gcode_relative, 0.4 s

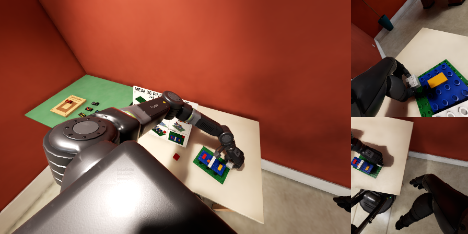R 333 -330 321, -57 29 -77, 81 8 -58, 96, tips 15 -12 123, 21 106 124, 4 106 125, -13 107 122, -28 104 102. L 400 -63 34, -1 -3 -100, -2 100 -3, 14, tips 14 -27 124, 15 -67 125, 6 -45 63, -10 -43 56, -22 -42 51. Base. Head 40 52. Camera 49 46 723, 47 40 -79, 64 -77 0

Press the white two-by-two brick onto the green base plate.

T2 G91 G1 X0.3 Y0.0 Z-10.0 A0.0 B0.0 C0.0 S0.0
